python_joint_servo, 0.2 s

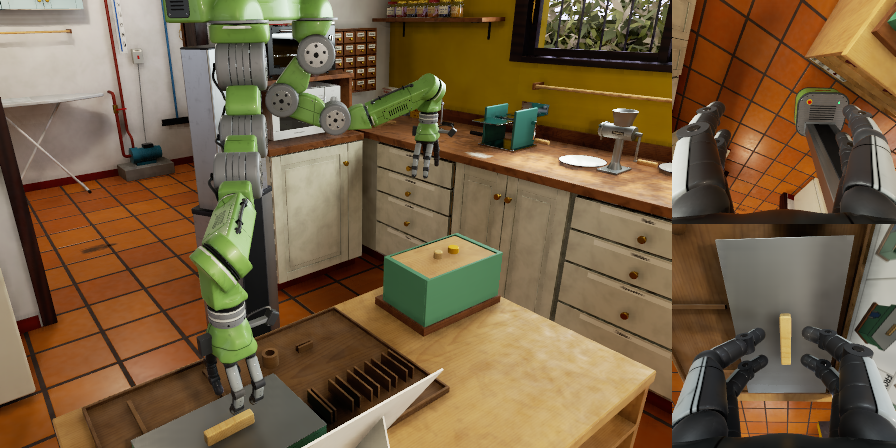R joints 62 27 37 25 34 -108 1, 335 -677 125, -1 1 -100, 88 -47 -1, 40, tips 18 -28 146, 18 28 147, -18 28 146, -18 -28 147. L joints 27 -39 96 55 59 -147 122, 395 353 256, 0 0 -100, 0 -100 0, 126, tips 18 74 147, 18 -74 147, -18 -74 147, -18 74 147. Torso joints 832. Base. Camera 787 -1255 725, -38 85 -38, 92 40 -1
right.servo_j([1.083, 0.463, 0.639, 0.435, 0.601, -1.881, 0.010])
right.gripper.move(0.040)
right.move_thumb(0.018, -0.028, 0.146)
right.move_index(0.018, 0.028, 0.147)
right.move_middle(-0.018, 0.028, 0.146)
right.move_ring(-0.018, -0.028, 0.147)
left.servo_j([0.465, -0.688, 1.681, 0.963, 1.031, -2.558, 2.136])
left.gripper.move(0.126)
left.move_thumb(0.018, 0.074, 0.147)
left.move_index(0.018, -0.074, 0.147)
left.move_middle(-0.018, -0.074, 0.147)
left.move_ring(-0.018, 0.074, 0.147)
torso.move(0.832)
base.move(0.000, 0.000, 0.000)

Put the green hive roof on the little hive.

right.servo_j([1.106, 0.531, 0.540, 0.418, 0.559, -1.793, -0.055])
right.move_ring(-0.018, -0.028, 0.146)
left.servo_j([0.465, -0.687, 1.680, 0.963, 1.030, -2.558, 2.135])
